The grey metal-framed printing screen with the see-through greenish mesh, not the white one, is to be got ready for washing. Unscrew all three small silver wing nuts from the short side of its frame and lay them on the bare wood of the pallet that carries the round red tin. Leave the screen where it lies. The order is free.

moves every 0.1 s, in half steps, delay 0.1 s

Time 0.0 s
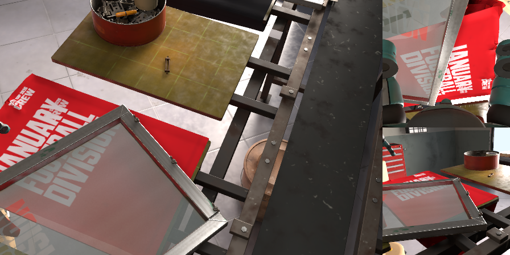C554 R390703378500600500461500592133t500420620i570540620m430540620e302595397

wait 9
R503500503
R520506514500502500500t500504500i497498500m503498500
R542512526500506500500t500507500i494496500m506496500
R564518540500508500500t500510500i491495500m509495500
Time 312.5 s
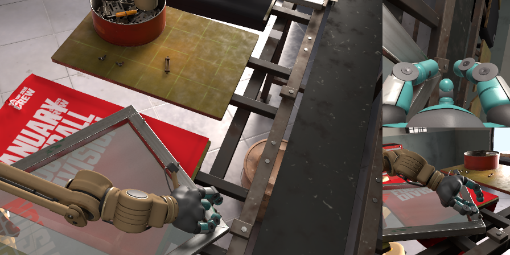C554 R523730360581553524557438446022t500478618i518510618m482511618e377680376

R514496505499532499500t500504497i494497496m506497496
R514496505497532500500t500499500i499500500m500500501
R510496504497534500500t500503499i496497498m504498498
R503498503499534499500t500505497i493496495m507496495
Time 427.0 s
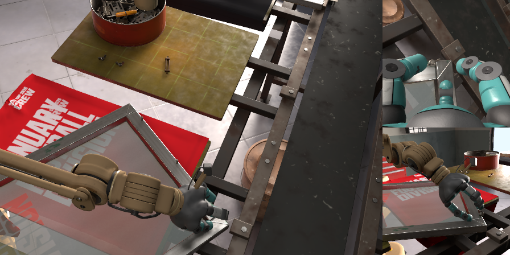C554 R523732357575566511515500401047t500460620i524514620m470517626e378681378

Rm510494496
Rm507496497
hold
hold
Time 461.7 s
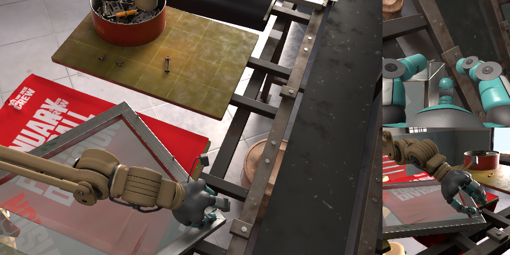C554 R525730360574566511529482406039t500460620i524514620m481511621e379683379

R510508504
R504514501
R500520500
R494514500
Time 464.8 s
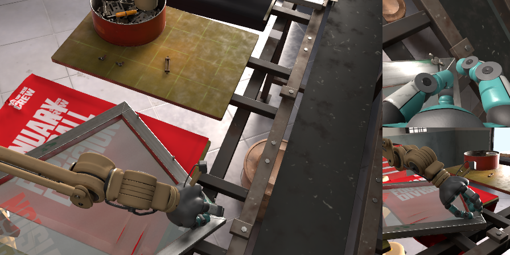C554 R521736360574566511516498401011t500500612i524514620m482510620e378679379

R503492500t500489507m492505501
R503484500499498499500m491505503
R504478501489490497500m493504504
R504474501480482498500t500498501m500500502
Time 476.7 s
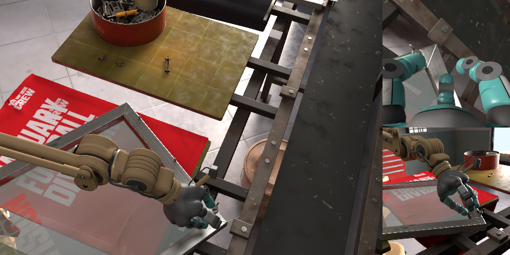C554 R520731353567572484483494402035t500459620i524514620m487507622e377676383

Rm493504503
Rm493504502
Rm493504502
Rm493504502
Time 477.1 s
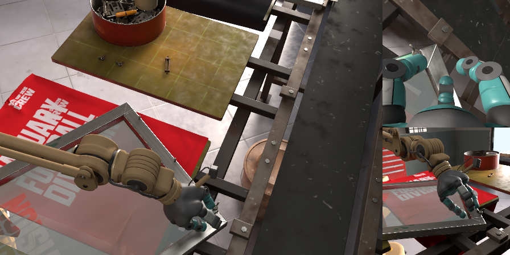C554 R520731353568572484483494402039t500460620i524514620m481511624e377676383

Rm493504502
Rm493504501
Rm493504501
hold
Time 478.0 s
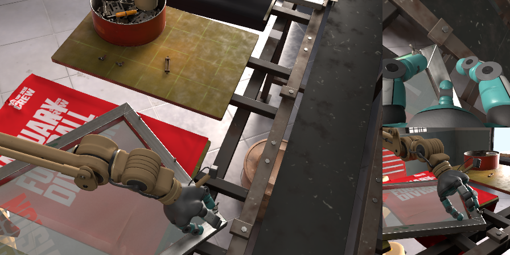C554 R520731353568572484484493402046t500460620i524514620m472516625e377677383

R547498503483470495500m503498498
R537504502484470493500m503498498
R520510502490480496500m503498498
R506516503m503498498
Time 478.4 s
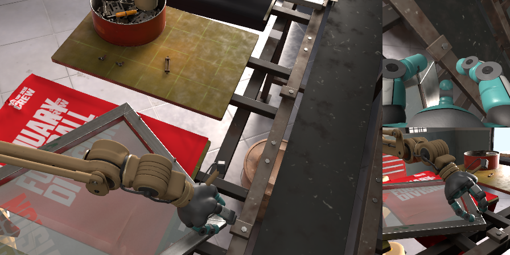C554 R529731354573568492505482402043t500460620i524514620m475514623e383693381

R500512508499494499500m503498498
R499508513500490497500t500499500m502499498
R499508516499488499500t500496500m502499498
R495506517499488499500t500492501
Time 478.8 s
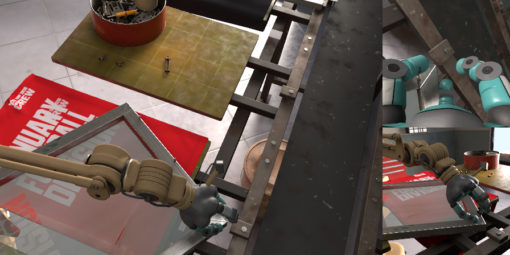C554 R529733356574567496510482402038t500464619i524514620m478513621e382691380

R493506516499488499500t500488501
R492508511497488500500t500485502
R490508510497488500500t500484502
R489508509497488500500t500486503
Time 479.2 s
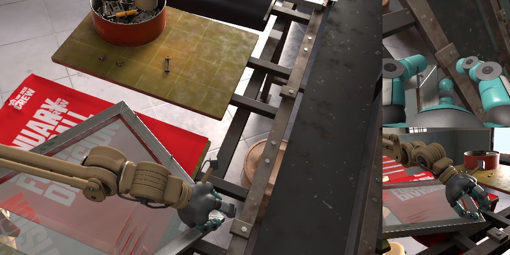C554 R527733358575566502518482403042t500458619i524514620m479512620e381686380

R487508502497488500500t500491503
R487510496497488500500t500499503
R489510492496488499500t500508501
R489510492496488499500t500515498
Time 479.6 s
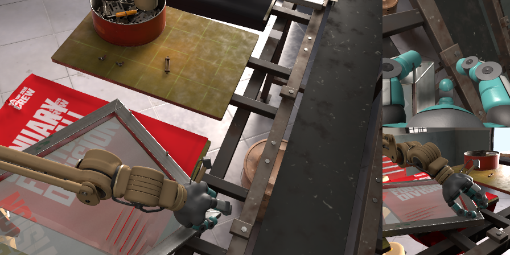C554 R525732359575566509526484405045t500452622i524514620m479512620e379683379

R489512492504500501500t500519494
R489514492514514503500t500519491
R491512497521520504500t500512491
R494506503521520504500t500503494
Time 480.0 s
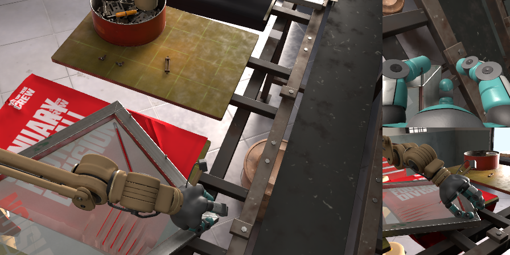C554 R523734358575566511522492403033t500470617i524514620m479512620e378681378

R497504503513512501500t500490500
R499506504t500477505
R499506501500502500500t500486506
R500508503t500488507m498501501
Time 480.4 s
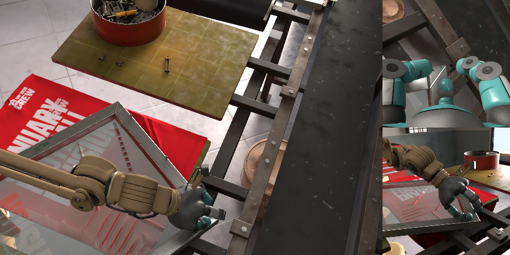C554 R522735358575565511514500401038t500462615i524514620m480512619e378680378

R503510503499500501500t500496506
Rt500498505m499501500
Rt500497505
hold
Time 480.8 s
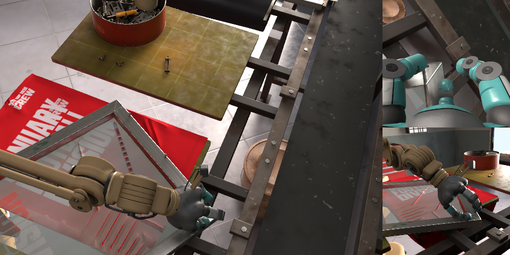C554 R522734358575566512514502401040t500460621i524514620m479512620e378680378

Rt500495502
R506512503t500494498
Rt500492495
Rt500490495
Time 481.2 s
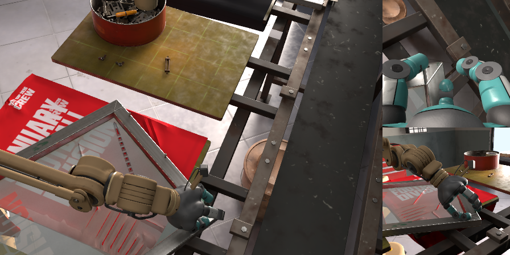C554 R522734358575566512514502401040t500461621i524514620m479512619e378680378

Rt500490494
Rt500492497m497501503
Rt500496501m495503504
Rt500498503m492504505
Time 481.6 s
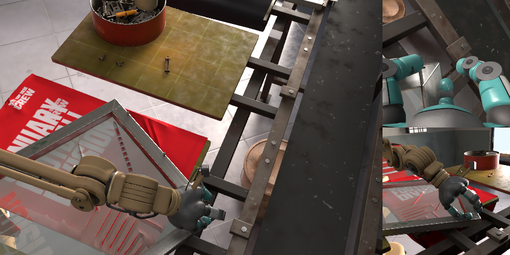C554 R522735359574566511514501401041t500455615i524514620m482510618e378680378

Rm489506505
Rm489507504
R501502501m491505502
R501490501t500497501m493504500
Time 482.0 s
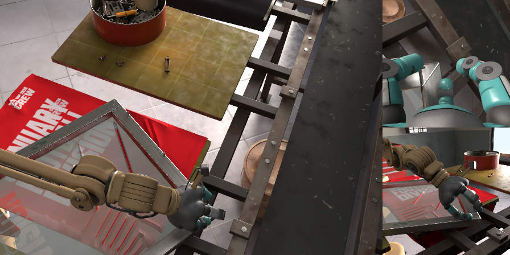C554 R522735359574566511514501401043t500455617i524514620m479512620e378680378

R503480503494496500500m493504500
R504474501486488497500m495503499
R494476503480486495500m502499499
R477486506477490495500m504497499
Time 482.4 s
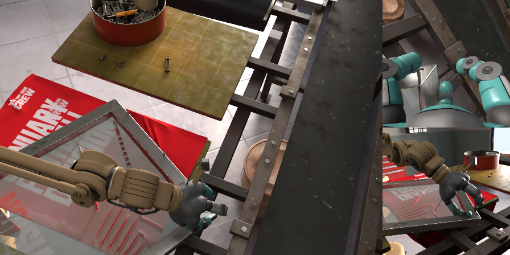C554 R523731359574566511519494402049t500453618i524514620m473515620e378679379

R465492511474492495500m505497500
R466496512470492496500
R479498507474494498500
R490498502
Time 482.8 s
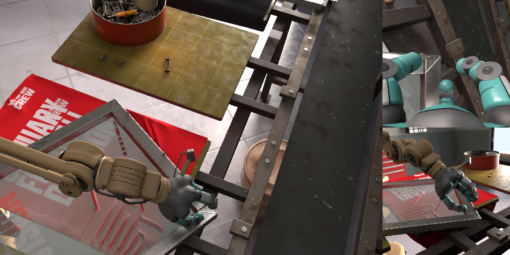C554 R516730361576564503525474407046t500453618i524514620m478513620e373669381

hold
R499500499500500500500
R500500500
hold
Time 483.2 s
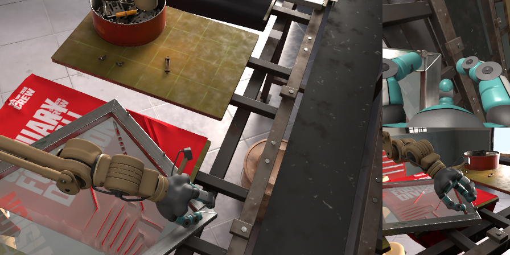C554 R516730361577564501526471408045t500453618i524514620m478512620e372667382

R501506499
R503518494
R504524493
R506524494
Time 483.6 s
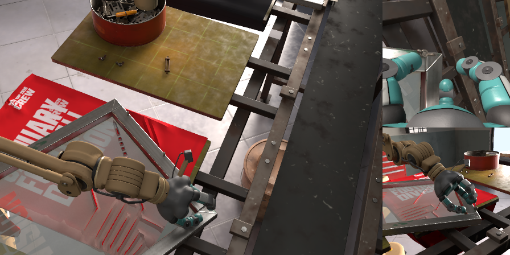C554 R516732360577564501525471408045t500453618i524514620m478512620e373668382

R507516498
R507508501
R508502500
R508500497
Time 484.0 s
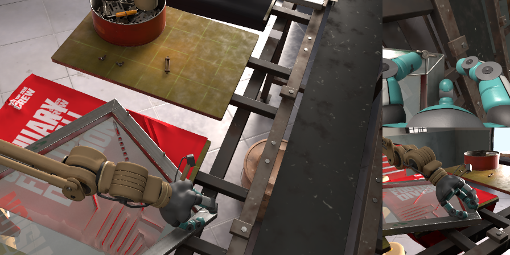C554 R518735360577564501525471408045t500453618i524514620m478512620e375672381

R510498493
R511498488t500499501
R514500488t500499501
R513500490t500498501
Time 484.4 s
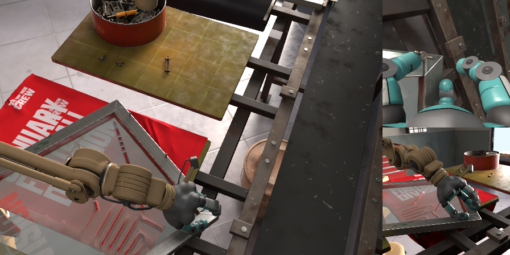C554 R520735358576564501526471408046t500452618i524514620m478512620e376675380

R513500490
R513500490
R514500491t500498501
R513500493
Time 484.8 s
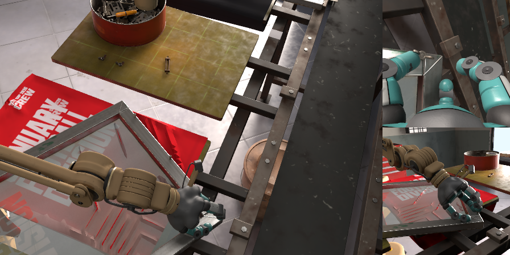C554 R523735356576564501526471408047t500450619i524514620m478512620e378679379

R510500493t500498501
R508500494
R504500496t500498500
R497500500t500498500
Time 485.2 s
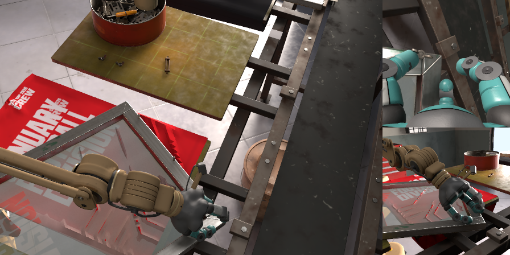C554 R524735355576564502526471408049t500448620i524514620m478512620e379681379

R493500502
Rt500498501
hold
Rt500497501
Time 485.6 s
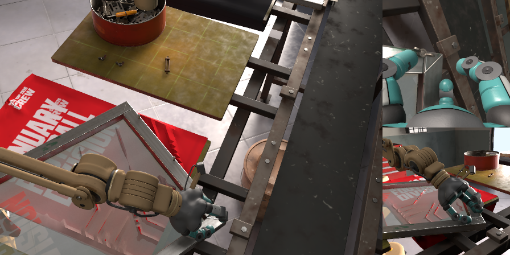C554 R523735355577564501525471408049t500447620i524514620m478512620e378680379

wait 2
R500490500t500497500
R500480500
R500474500
R500474500
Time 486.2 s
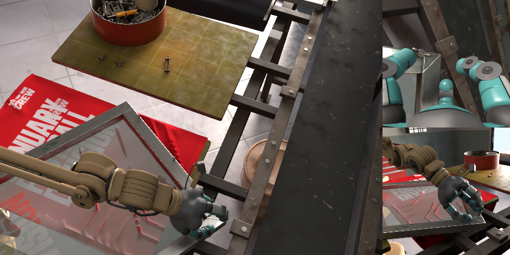C554 R523732355577564501526471408051t500444620i524514620m478512620e378679379

R500484500
hold
hold
Rt500502498m493504500
Rt500515499
